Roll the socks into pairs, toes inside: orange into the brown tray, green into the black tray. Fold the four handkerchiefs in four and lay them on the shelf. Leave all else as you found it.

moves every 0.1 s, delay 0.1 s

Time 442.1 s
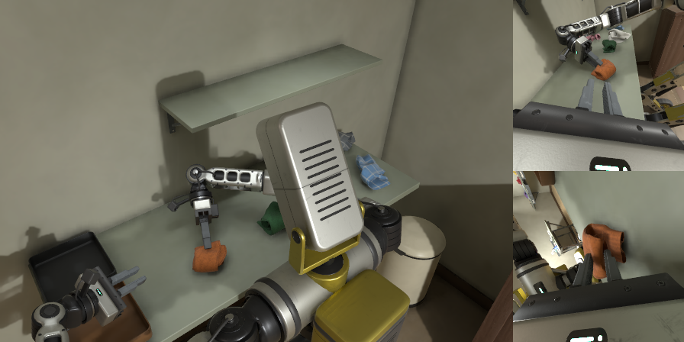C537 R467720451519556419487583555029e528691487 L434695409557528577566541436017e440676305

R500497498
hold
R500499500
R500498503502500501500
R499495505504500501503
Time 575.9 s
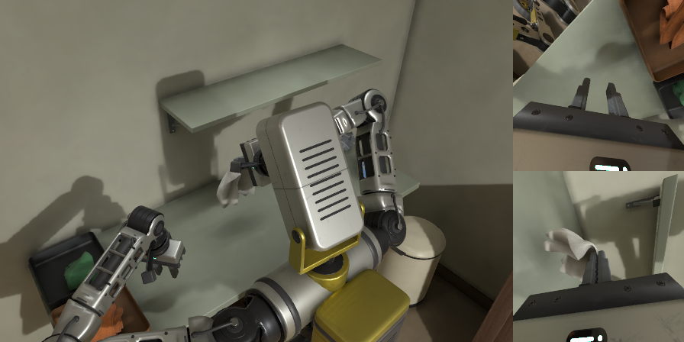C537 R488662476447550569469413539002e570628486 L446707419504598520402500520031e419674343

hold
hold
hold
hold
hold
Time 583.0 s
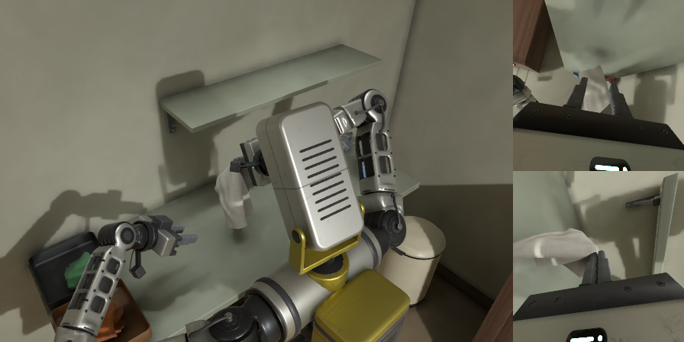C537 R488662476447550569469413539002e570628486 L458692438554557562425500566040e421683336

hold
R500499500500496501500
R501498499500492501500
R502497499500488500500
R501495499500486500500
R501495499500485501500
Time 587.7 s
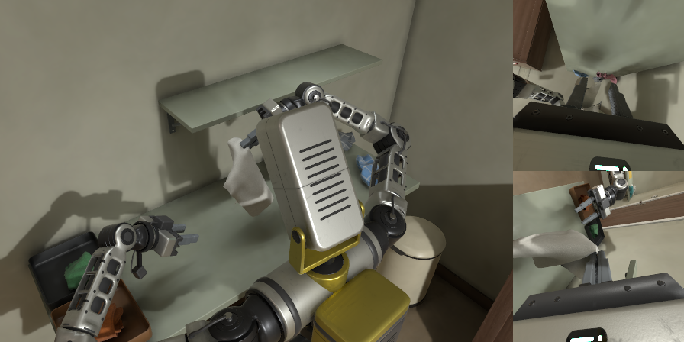C537 R491648473422547458458412477002e595660501 L460691439557553563426500568040e421684336

R500491500e499494498 L512494506509502492500e502504498
R500492500 L513494506509502492500e501505500
R500492500 L514495507509502491500e501508503
R499492500499500501500 L514496507508503491500
R500492500 L515496507508503491500
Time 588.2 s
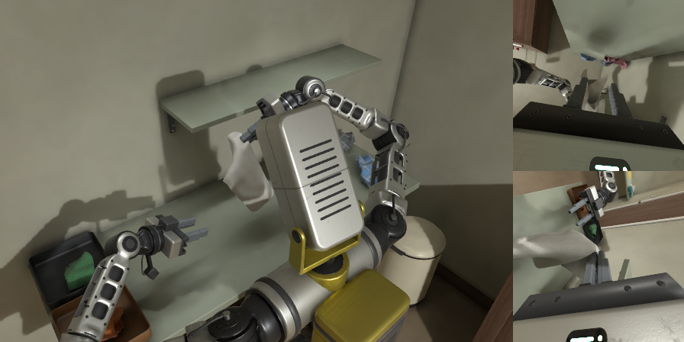C537 R491643473422547458459412478002e594658501 L468688443568530567430500571043e421688336

R500492500 L516496508509502491500
R500492500 L516497508509502491500
R500493500 L516498508508503491500
R500493500500500501500 L517498509508503491500
R500493500 L518499510508502490500e505528516
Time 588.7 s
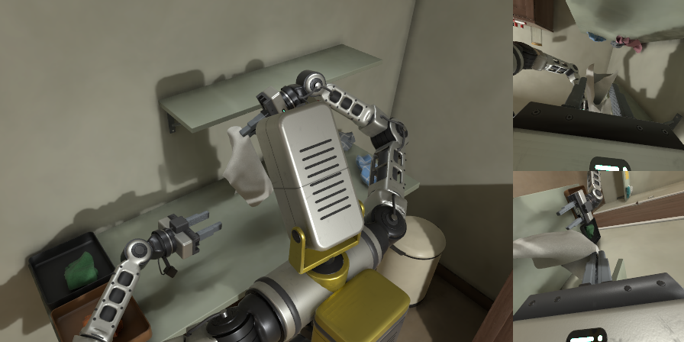C537 R491639473422546458460411478002e593656500 L477686448574506566433500575043e422698342

R500493500 L519499510508502490500e509535518
R500493500500500501500 L520499511508503491500e512537520
R500494500 L520499512508503491500e514534521
R500494500 L520499511507502491500e515531520
R500495500 L517500509506502492500
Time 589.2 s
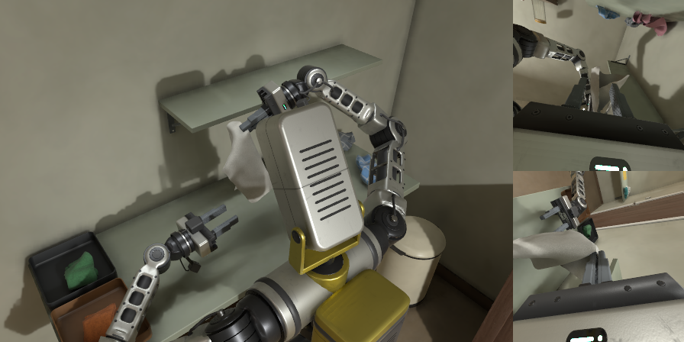C537 R491635473421545458461411478002e592655500 L488686454576483562437500578043e429717353

R500497500499500501500 L513500507504501494500
R498500500
L501506503
hold
hold
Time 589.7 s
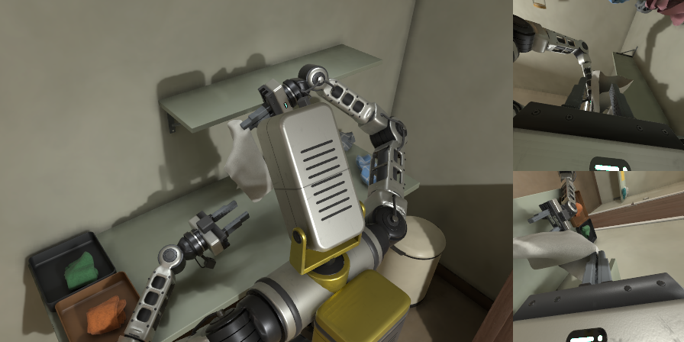C537 R492634473421544457461410479002e592655500 L491685456576476561438500578043e431722357

hold
hold
R498500500 L499501500
R497500501
R498500501
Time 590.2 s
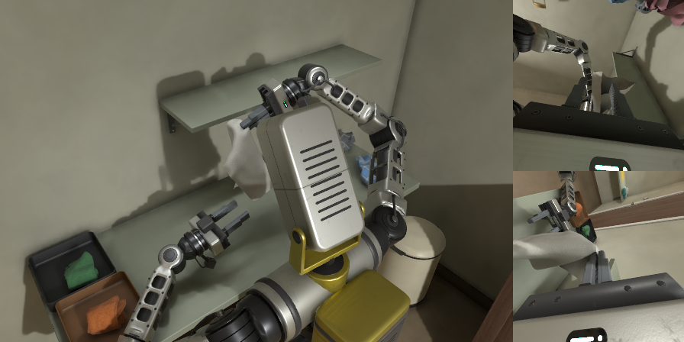C537 R491634473421544457461410479002e591655500 L491685456576476561438500578043e431722357

hold
hold
hold
hold
hold
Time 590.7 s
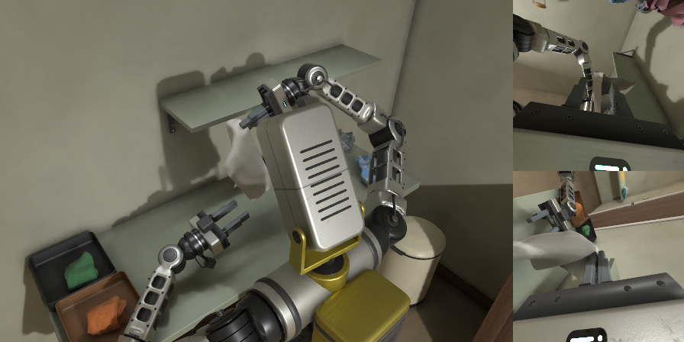C537 R491634473421544457461410479002e591655500 L491685456576476561438500578043e431722357

hold
hold
hold
hold
hold
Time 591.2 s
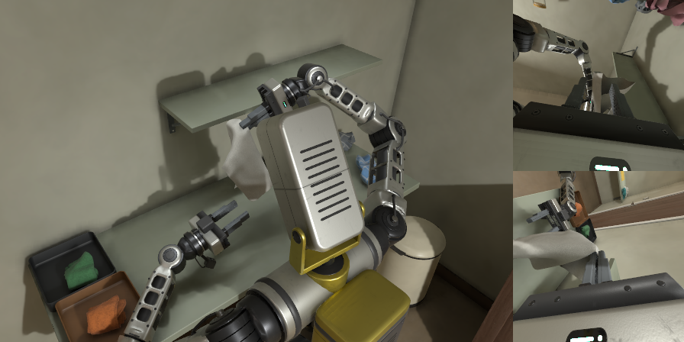C537 R491634473421544457461410479002e591655500 L491685456576476561438500578043e431722357

hold
hold
hold
hold
L499502500500501500500e494492499
Le489484499
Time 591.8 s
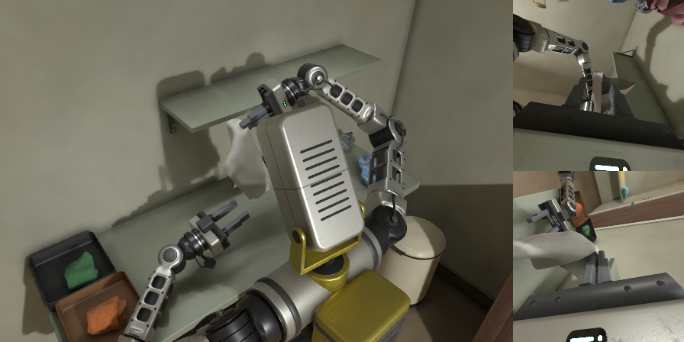C537 R491634473421544457461410479002e591655500 L491685456576476560438500578043e431720356

Le489482498
Le490482499
L500500500e492486499
Le496493500
hold
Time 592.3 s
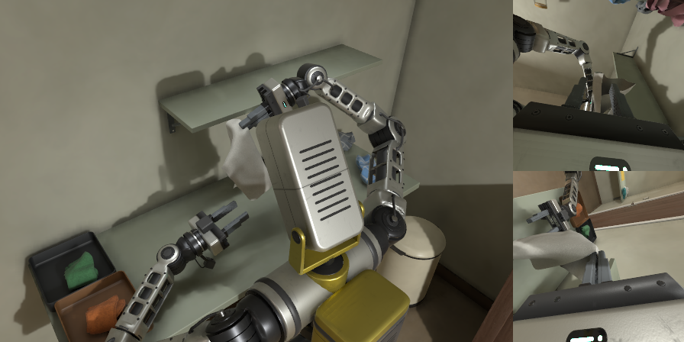C537 R491634473421544457461410479002e591655500 L491686456577476560438500579043e426713356

hold
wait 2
L500500500
R500496500e501494499 L500496500e500496500
R500489500e501487499 L500489500e500489500
R500481500e499482500 L500481500e500482500
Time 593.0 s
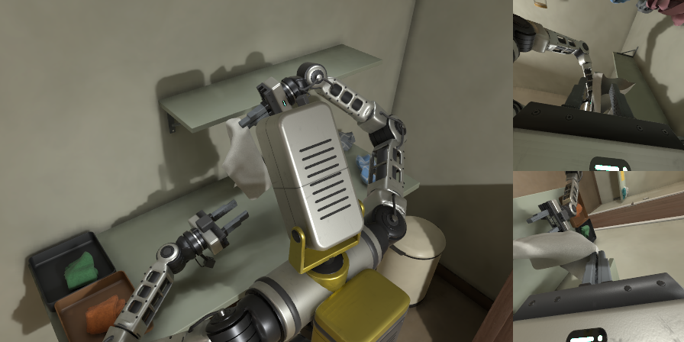C537 R491631473421544457461410479002e591652500 L491682456577476560438500579043e426710356

R500476500e497478500 L500476500e499478500
R500477500e498478500 L500476500e499478500
R500479500e499479500 L500479500e500479500
R500479500e500479500 L500479500e500480500
R500480500e500479500 L500480500e500480500
